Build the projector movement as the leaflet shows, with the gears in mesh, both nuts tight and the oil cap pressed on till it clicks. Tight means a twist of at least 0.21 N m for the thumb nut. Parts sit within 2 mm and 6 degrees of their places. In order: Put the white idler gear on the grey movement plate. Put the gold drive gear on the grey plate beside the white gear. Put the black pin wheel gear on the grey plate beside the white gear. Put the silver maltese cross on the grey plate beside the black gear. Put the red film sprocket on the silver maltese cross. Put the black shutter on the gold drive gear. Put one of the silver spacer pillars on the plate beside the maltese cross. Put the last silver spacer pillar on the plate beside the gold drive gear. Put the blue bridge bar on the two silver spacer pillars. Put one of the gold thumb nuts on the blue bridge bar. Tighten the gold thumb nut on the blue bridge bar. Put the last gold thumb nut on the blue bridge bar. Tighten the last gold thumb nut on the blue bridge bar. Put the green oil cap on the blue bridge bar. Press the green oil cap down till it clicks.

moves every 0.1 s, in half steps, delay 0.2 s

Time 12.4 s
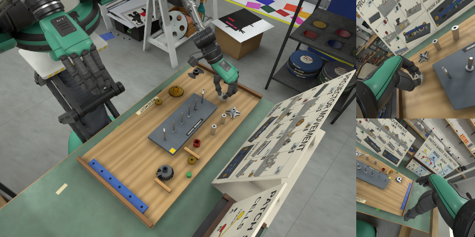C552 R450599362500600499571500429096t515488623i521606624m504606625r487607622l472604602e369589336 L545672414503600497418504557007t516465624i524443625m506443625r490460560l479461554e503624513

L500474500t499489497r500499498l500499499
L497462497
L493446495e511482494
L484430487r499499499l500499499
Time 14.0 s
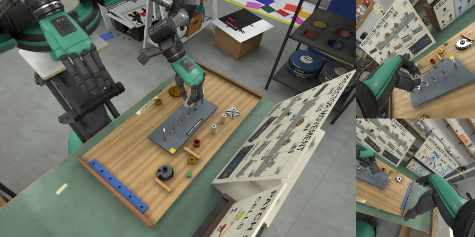C552 R450599362500600499571500429096t515488623i521606624m504606625r487607622l472604602e369590336 L508649384503600498423504564006t515465624i524443625m506443625r490458556l478458551e506627482

L493512495
hold
hold
hold
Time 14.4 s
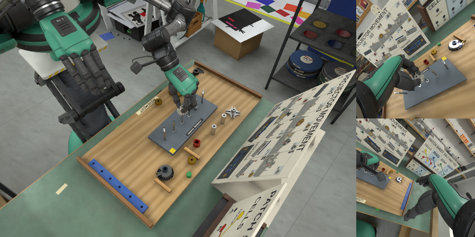C552 R450599362500600499571500429096t515488623i521606624m504606625r487607622l472604602e369590336 L505653381503600497424504565006t515465624i524443625m506443625r490458556l478458551e505630478

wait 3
L500498500500496500500
L499498498501490502500
L499498498501488502500
L500498497501488502500
L502500499501488502500
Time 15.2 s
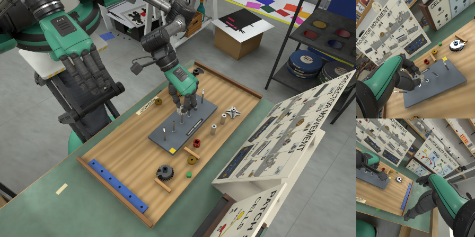C552 R450599362500600499571500429096t515488623i521606624m504606625r487607622l472604602e369590336 L505652381503600498421503561006t515465624i524443625m506443625r490458556l478458551e504630477

L502500499501488502500
L500498500501488502500
L499498498501490502500
hold
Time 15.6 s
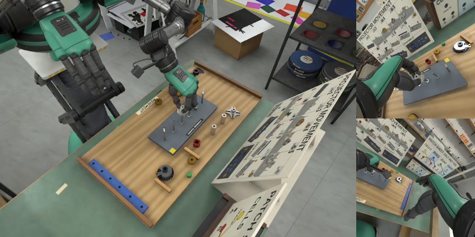C552 R450599362500600499571500429096t515488623i521606624m504606625r487607622l472604602e369590336 L505652381502600499416502554006t515465624i524443625m506443625r490458556l478458551e504630474

hold
hold
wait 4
L500504500
L500508500
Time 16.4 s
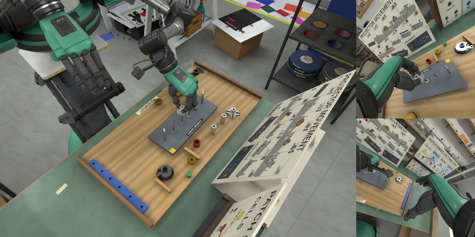C552 R450599362500600499571500429096t515488623i521606624m504606625r487607622l472604602e369590336 L505652381501600499414501552006t515465624i524443625m506443625r490458556l478458551e503631473

L501510502
L501508502
L500510500
L500510500
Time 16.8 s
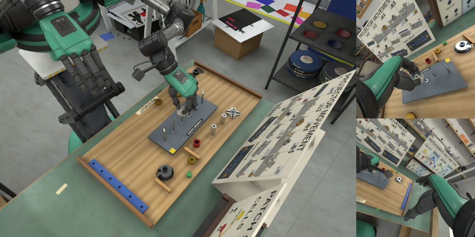C552 R450599362500600499571500429096t515488623i521606624m504606625r487607622l472604602e369590336 L505654381501600499414501552006t515465624i524443625m506443625r490458556l478458551e503631473

L500508500
hold
hold
hold
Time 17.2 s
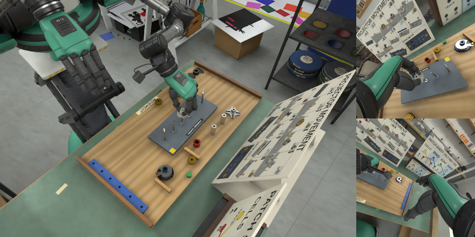C552 R450599362500600499571500429096t515488623i521606624m504606625r487607622l472604602e369590336 L505656381501600499414501552006t515465624i524443625m506443625r490458556l478458551e503632474

L500516500
L500534500e498506510
L500546500e496508511
L500544500
L498534501
